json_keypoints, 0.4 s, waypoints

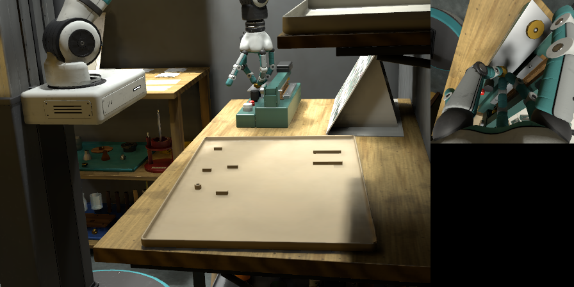R 443 438 93, 1 0 -100, 94 -35 1, 11, tips 0 -13 145, 106 -34 135, 8 10 146, -8 12 146, -107 -35 134. Base. Camera 762 -1355 438, -24 93 -29, 97 23 -6
{"arm": {"points": [442.0, 437.7, 213.1, 428.6, 443.0, 93.0, 457.1, 432.2, 93.2], "thumb": [0.0, -12.7, 144.8], "index": [105.7, -34.4, 134.9], "middle": [8.5, 10.2, 145.6], "ring": [-7.6, 11.6, 146.1], "little": [-107.3, -35.2, 134.1]}, "base": [0.0, 0.0, 0.000]}

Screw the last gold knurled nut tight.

{"arm": {"points": [441.8, 437.8, 223.5, 431.9, 438.5, 103.5, 451.8, 436.5, 103.5], "thumb": [0.0, -7.2, 142.1], "index": [98.2, -31.8, 140.3], "middle": [3.2, 4.7, 142.1], "ring": [-4.1, 5.1, 142.6], "little": [-103.0, -33.3, 137.7]}, "base": [0.0, -0.1, 0.000]}
